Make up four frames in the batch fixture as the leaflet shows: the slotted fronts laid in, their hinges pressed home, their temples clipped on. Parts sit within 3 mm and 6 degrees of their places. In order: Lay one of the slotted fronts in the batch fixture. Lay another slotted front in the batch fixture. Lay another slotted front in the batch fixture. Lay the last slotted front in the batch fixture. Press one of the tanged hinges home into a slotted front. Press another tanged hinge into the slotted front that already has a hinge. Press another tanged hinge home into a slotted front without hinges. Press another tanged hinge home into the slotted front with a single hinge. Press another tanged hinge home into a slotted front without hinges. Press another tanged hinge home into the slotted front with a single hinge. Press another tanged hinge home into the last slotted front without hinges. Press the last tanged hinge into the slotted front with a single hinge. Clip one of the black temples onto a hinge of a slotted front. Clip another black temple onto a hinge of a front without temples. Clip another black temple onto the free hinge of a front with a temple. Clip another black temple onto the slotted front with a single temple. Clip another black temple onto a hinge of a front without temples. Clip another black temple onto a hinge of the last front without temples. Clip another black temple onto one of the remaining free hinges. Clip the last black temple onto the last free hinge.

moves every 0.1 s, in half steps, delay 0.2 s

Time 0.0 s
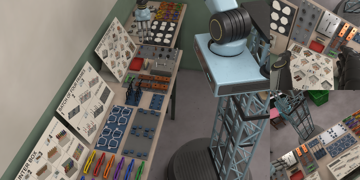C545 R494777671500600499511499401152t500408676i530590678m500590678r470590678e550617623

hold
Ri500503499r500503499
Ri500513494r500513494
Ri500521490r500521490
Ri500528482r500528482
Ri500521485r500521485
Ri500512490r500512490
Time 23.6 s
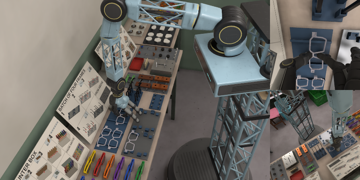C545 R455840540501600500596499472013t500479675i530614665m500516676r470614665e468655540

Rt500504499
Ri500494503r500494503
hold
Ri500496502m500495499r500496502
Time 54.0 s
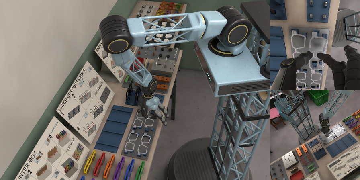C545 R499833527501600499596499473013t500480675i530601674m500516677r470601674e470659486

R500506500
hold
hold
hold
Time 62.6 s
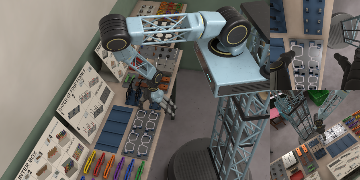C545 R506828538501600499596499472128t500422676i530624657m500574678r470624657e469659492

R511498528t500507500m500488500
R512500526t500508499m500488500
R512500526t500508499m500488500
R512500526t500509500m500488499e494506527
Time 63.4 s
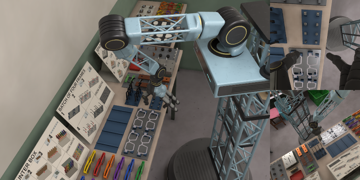C545 R511828548500600499596500472085t500438676i530624657m500546676r470624657e467664499

R511508522t500510498m500490494
R513514518t500510493m500490498
R511520512t500511487m500489499
R505522506t500511484m500495500
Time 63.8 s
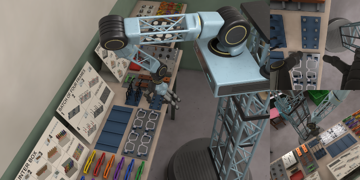C545 R513829553500600500596500472060t500449676i530624657m500532661r470624657e466666502

R503520503t500511488m500495500
R503514500t500509493m500497500
Rt500507498
Rt500506500
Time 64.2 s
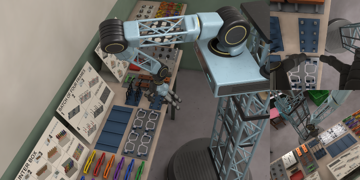C545 R514833555501600500596499473037t500463660i530624657m500523660r470624657e465672504

Rt500505501
Rt500507500
Rt500505500
Rt500502500
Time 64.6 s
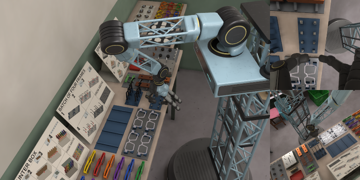C545 R514833555501600500596500472027t500471658i530624657m500521660r470624657e465673503

Rt500501499i500498502m500496499r500498502
Rt500501500i500501500m500499500r500501500
Rt500500499
Rt500502500m500502500
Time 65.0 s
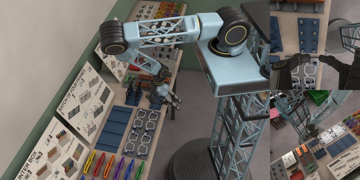C545 R514833555501600500596500472022t500475658i530624657m500520660r470624657e465673503

hold
Rm500501500
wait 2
R498502501t500501500m500499500
R497504503t500505500m500496500
R494508502
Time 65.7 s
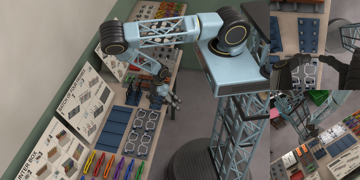C545 R514833555501600500596500472020t500477658i530624658m500521660r470624658e465673503

R493512501m500496500
R494516500t500504500m500496500
R497516500m500496500
R497514500t500503500
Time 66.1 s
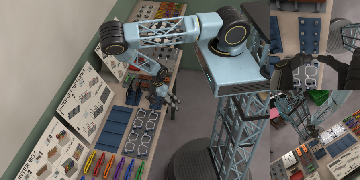C545 R513835555501600500596499473012t500481658i530624658m500517660r470624658e465673504

R496512501t500500499i500500499m500498499r500500499
R498508501t500502498i500497503m500496498r500497503
R501506502t500502500i500501498m500499500r500501498
Rt500501500i500503497m500499500r500503497
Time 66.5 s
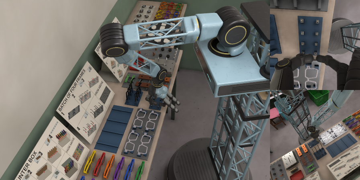C545 R513838555501600500596499473006t500484657i530622659m500513659r470622659e465676504

Rt500502499i500499501m500497499r500499501
Rt500499501i500503498m500501501r500503498
Rt500500501
R500500500
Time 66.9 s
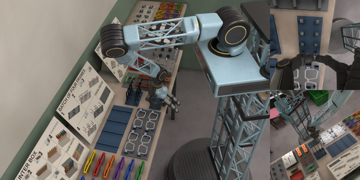C545 R513839555500600500596500472002t500485657i530623659m500511659r470623659e465677504

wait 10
R501502502t500504500m500497500
R503504500t500505500m500495500
R504508499t500505500
R504508499t500500499m500499500
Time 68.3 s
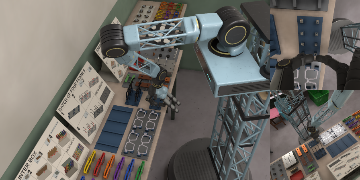C545 R513839555501600500596499472002t500486658i530624658m500511660r470624658e465677504

R503508500t500502498i500499501m500496498r500499501
R501506502t500503498i500495505m500495497r500495505
Ri500492507r500492507
Ri500491507r500491507
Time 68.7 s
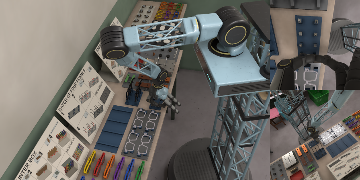C545 R514841555501600500596499472000t500488658i530624658m500509660r470624658e465679504

Ri500492506r500492506
hold
Ri500494504r500494504
Ri500494504r500494504
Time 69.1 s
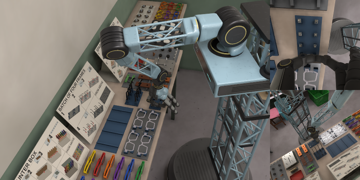C545 R514841555500600500596500472000t500489658i530613666m500508660r470613666e465680504

Ri500494504r500494504
Ri500495503r500495503
hold
hold
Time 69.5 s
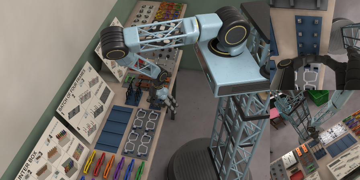C545 R514841555500600500596500472000t500489658i530607670m500508660r470607670e465680504

Ri500498501r500498501
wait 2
Rt500501499m500498499
Rt500499500i500501500m500499500r500501500
Rm500501500
Rt500499500
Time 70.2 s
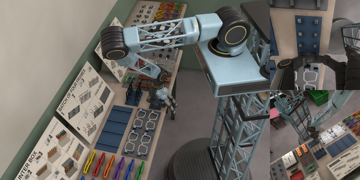C545 R514841555501600500596500472000t500489658i530603672m500508660r470603672e465680504

Rt500497500i500507495m500505500r500507495
Rt500495500i500513491m500506500r500513491
Ri500515489r500515489
Ri500511491r500511491
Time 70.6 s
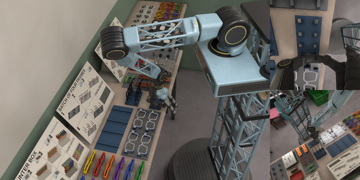C545 R514841555501600500596500472000t500487658i530607670m500510660r470607670e465680504

Ri500506494r500506494
Ri500505496r500505496
hold
Ri500505496r500505496
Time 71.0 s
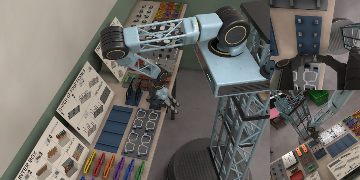C545 R514841555501600500596499472008t500483658i530617664m500514660r470617664e465680504

Ri500505496r500505496
Ri500504496r500504496
Ri500503497r500503497
Ri500503497r500503497
R498502501i500504496r500504496
R497504500
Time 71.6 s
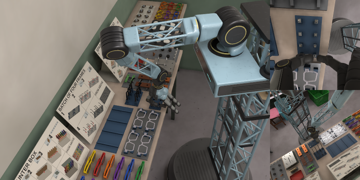C545 R514841555501600500596500472008t500483658i530621660m500515660r470621660e465680504

R499506498
R500506497i500505496r500505496
R500500500
Ri500503497r500503497
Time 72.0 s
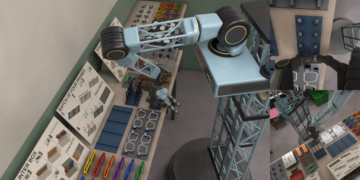C545 R513841555500600500596500472008t500483657i530622660m500515660r470622660e465680504

R500500500t500499501
hold
hold
hold
hold
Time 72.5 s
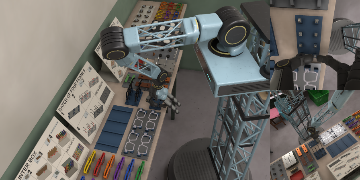C545 R513841555500600500596500472009t500483658i530625656m500515660r470625656e465680504

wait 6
R502498499t500502500m500499501
Rt500505500m500496501
Rm500495500
Rt500505500m500495500
Rt500504500m500495500
